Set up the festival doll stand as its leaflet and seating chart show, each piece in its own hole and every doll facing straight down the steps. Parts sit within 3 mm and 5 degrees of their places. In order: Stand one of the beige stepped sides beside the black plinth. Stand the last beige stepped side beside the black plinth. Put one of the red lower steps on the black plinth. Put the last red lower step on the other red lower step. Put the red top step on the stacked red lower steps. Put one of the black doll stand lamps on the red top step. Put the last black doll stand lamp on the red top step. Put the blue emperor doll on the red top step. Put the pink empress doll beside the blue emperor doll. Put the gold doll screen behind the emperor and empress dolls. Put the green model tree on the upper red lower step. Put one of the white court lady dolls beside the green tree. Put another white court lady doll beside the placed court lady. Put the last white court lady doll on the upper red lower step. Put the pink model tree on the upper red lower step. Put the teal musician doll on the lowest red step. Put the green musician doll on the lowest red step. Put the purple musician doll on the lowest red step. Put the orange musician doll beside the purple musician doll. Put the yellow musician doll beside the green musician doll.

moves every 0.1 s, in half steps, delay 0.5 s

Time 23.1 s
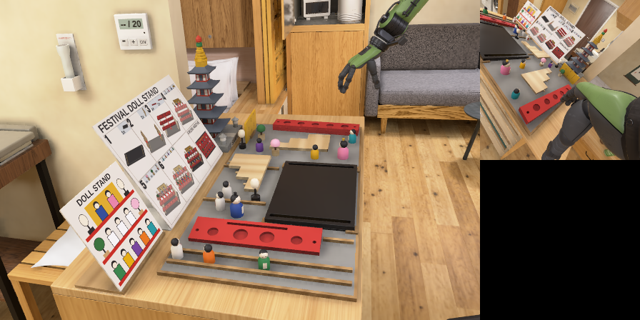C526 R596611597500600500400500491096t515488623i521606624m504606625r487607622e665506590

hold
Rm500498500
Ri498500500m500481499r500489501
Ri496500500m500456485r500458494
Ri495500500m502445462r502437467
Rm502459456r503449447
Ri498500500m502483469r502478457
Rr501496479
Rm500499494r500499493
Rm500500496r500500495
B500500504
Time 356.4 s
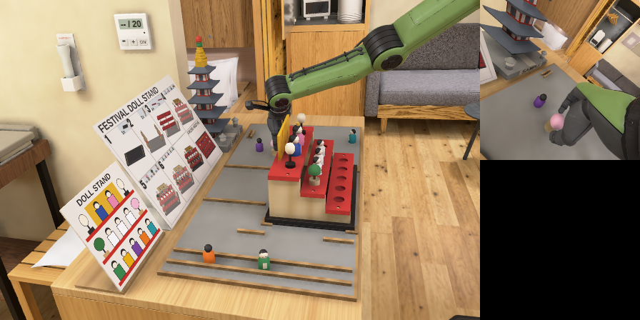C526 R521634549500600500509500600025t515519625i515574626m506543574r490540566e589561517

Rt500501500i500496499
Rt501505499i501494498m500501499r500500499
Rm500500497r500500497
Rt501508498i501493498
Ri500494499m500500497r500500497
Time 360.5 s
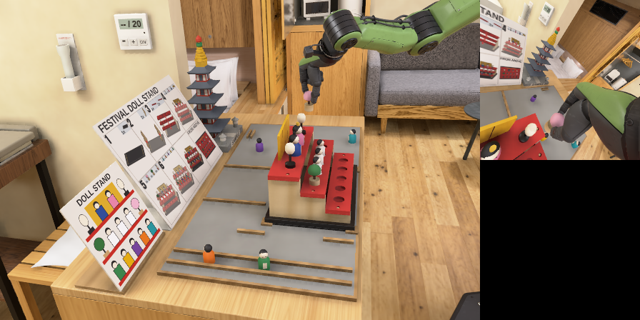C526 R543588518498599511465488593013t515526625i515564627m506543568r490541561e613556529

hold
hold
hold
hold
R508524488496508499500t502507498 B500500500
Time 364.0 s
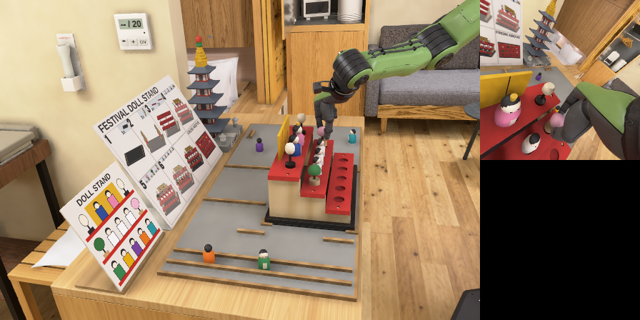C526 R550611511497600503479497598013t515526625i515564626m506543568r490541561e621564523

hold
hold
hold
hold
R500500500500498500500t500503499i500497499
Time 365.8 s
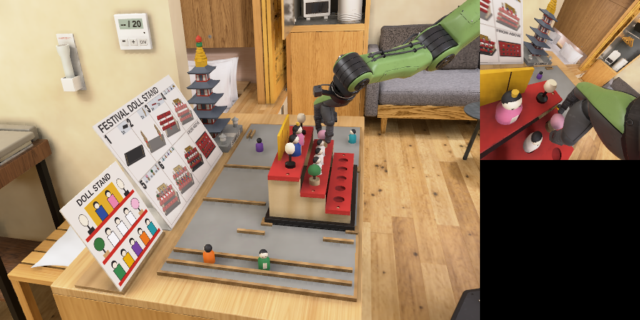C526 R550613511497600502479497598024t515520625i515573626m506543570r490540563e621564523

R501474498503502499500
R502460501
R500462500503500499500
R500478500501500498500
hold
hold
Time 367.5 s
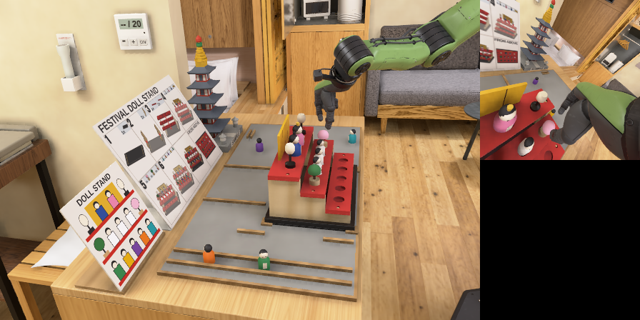C526 R550603511497600504480495598021t515522625i515572625m506543574r490540566e619562524

R501500503 B500500459
B500500445
B500500434
R501500503 B500500428
B500500428
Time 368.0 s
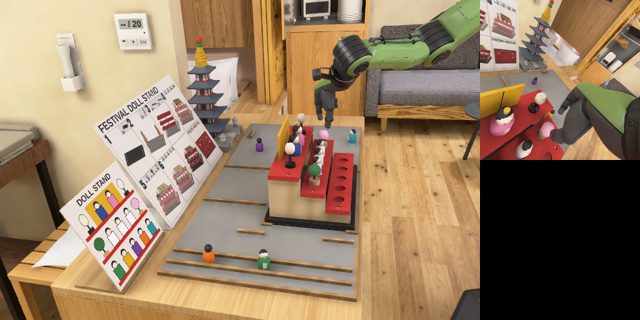C526 R551603515497600504483495598021t515522625i515572625m506543574r490540566e620562527

B500500433
B500500441
B500500454
B500500470
R501500496 B501500486
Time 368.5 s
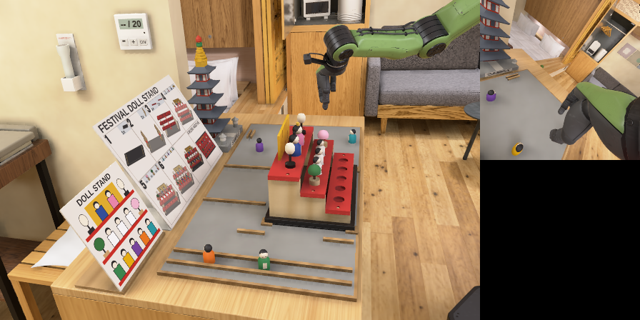C526 R558603552498600505503495600021t515522625i515572625m506543574r490540566e627562545

B509500490
R499498494 B524500482
R497500498 B539499469
R491504499 B547498463
B545499465
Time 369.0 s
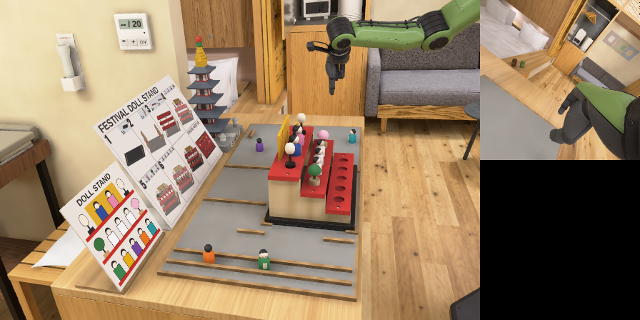C526 R569603580499600505520495598021t515522625i515572625m506543574r490540566e637562564

B535499475
B519500486
R512494501
hold
hold
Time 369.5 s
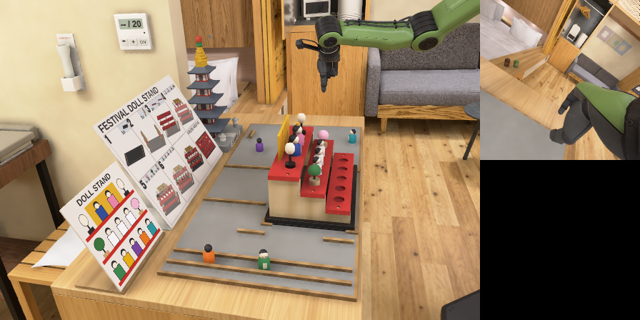C526 R563603587500600505529495595021t515522625i515572625m506543574r490540566e631562565

hold
hold
R503520495496506492500 B500500500
R515540489489514485500
R527564475481522475500
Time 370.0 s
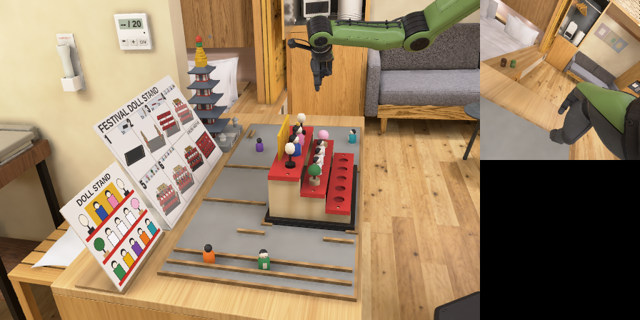C526 R561602590500600505533496594021t515522625i515572625m506543574r490540566e626562566

R532580461478524468500
R539584444476524464500
R546574432476520461500
R551558429479516464500
R551544433483510469500
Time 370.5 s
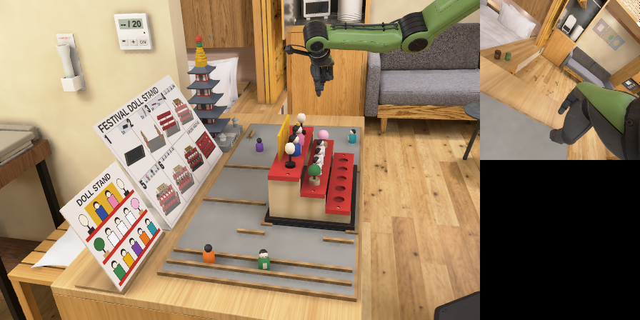C526 R563610587510599497541499591021t515522625i515572625m506543574r490540566e622562561

R537530450489500480500
R520522470494492491500
R510514490
R504504498
hold
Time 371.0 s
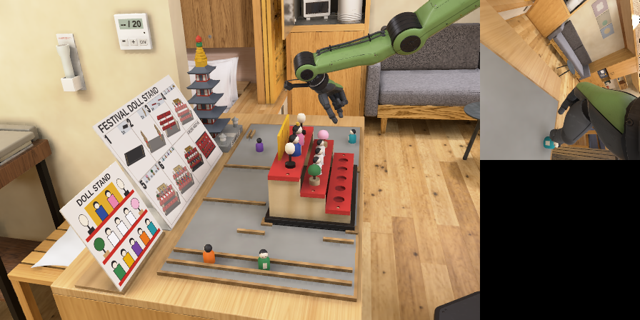C526 R576628570538589474555501583021t515522625i515572625m506543574r490540566e611558547

hold
hold
R505510493499494502500
R511520488499490502500
R516530487500492500500
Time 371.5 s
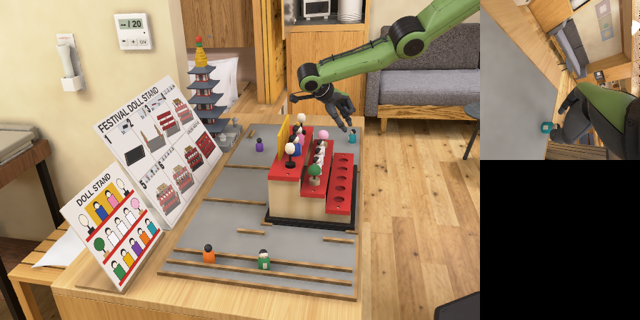C526 R579631566542587473552501585021t515522625i515572625m506543574r490540566e613561545

R520534489502496501500
R516530491
R511522495
R504510498502500501500
hold
hold
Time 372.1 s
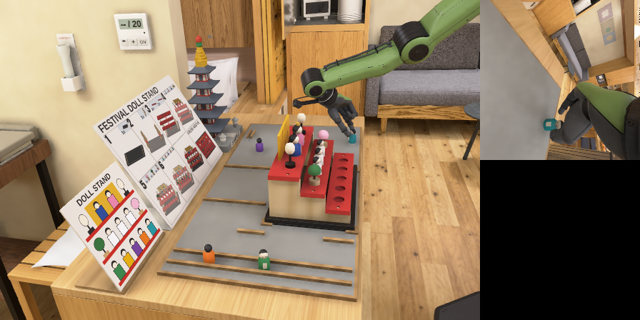C526 R582636564543587476548501588021t515522625i515572625m506543574r490540566e617565544

hold
Rt500506500i500495500
hold
Rt500506500i500495500
Rt500505500i500495500
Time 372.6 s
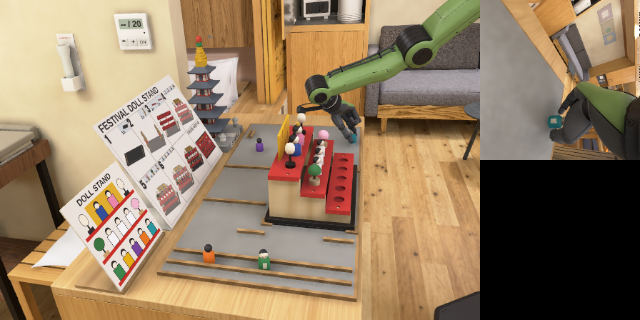C526 R583639563543587477547501588021t515522625i515572625m506543574r490540566e618567543

Rt500505500i500495500
Rt500505500i500495500
Rt500504499i500496499
Rt500505498i500495498m500500498r500501498
Rm500500497r500500497
Rm500500497
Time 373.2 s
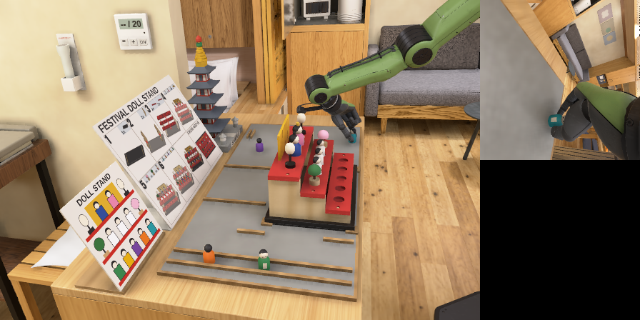C526 R583639563543587477547501588011t515529625i515566626m506543574r490540566e618567543

Ri501496499m500500497r500500497
R496490499499504497500
R486472503498510496500
R463456504494502501500
R436450502487480515500
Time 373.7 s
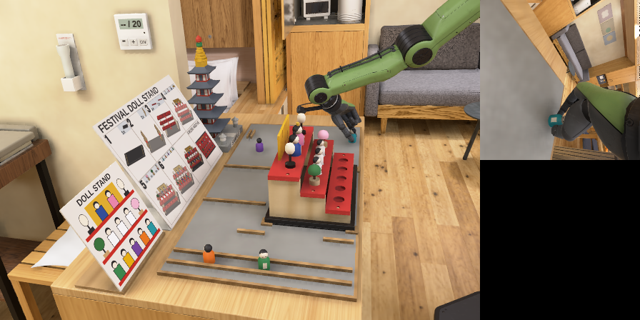C526 R583639563543587477547501588009t515530624i515565625m506543572r490540564e618567543

R419450495483462525500
R420452489484454530500
R424452484487450530500
R426448483490448529500
R430442481492448529500
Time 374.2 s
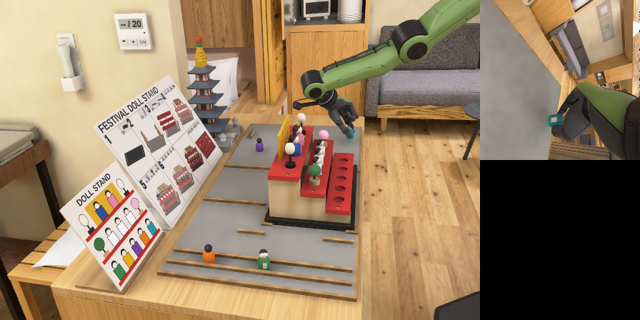C526 R578633564542587473548503587009t515530624i516565625m507543569r490541561e614562544

R439438475495448528500
R447434468499446526500
R455430467500446524500
R464432463503446524500
R474436460507446522500
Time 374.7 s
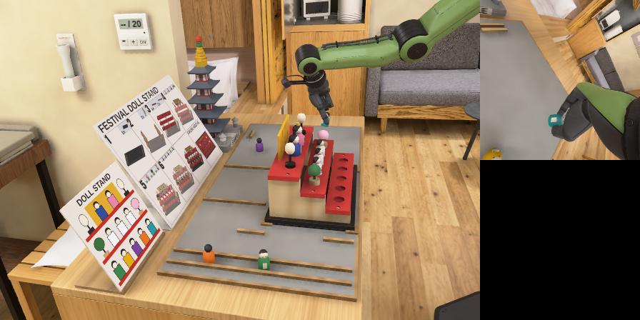C526 R557620561529593478504522597009t515530624i516565625m507543569r490540561e617564547

R482442459508444520500
R488442453511444520500
R496446449512444518500
R504452445514444515500
R508460442516444511500
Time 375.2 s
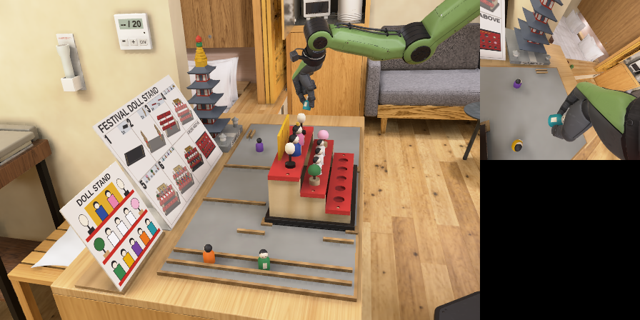C526 R546604554517598488458518589009t515530624i516565625m507543569r490541561e620566550

R514468441516444511500
R516478441518446510500
R522486440520446506500
R526496440522446503500t501504499i500496499m500501499r500501499
R532510439523446501500
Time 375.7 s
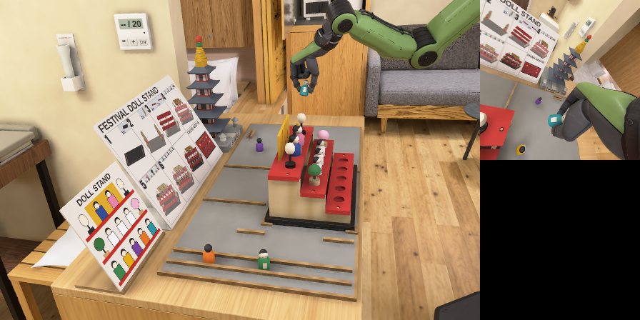C526 R543589542501600506415498553009t515530624i516565625m507543569r490540561e627571551

R538524441524446500500
R539538444526446498500
R539548444525446495500
R540556442525446495500
R538564441524446497500
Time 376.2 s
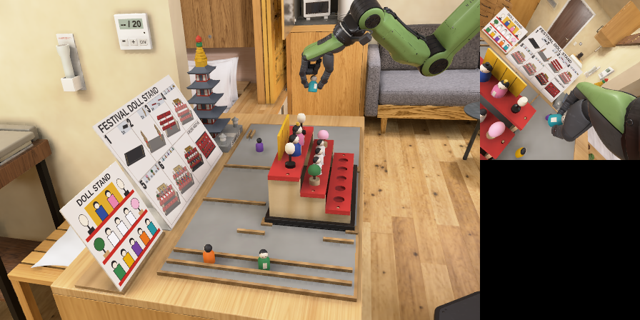C526 R547584529490598520401488511010t515530624i515565625m507544569r490541561e632576549

R537576443524446500500
R533590452519454501500
R527604468512468501500
R519600484504482501500
R513578495502492501500
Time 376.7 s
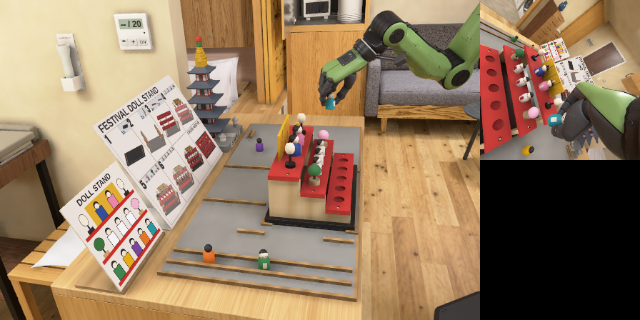C526 R557595514477591535410494456010t515530624i515565625m507544568r490541560e648586539

R508548498500496500500
R504522498
R501506496
hold
hold
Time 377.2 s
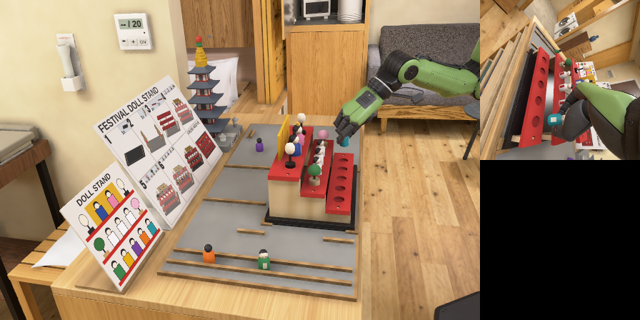C526 R563617506466586538427501432010t515530624i515565625m507544568r490541560e660591534

hold
hold
hold
hold
hold
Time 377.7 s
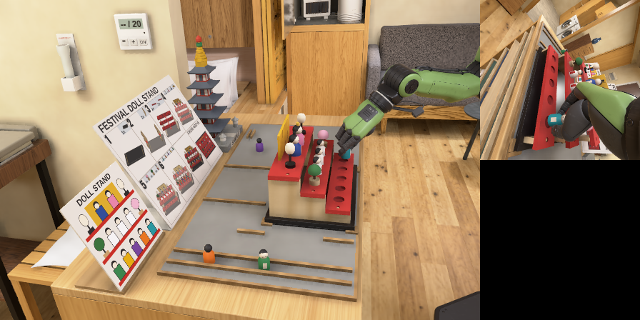C526 R564623505465586537428501430010t515530624i515565625m507544568r490541560e663591534

R495506504495508497500
R492512509491514496500
R492510509
R496504502498504499500
hold
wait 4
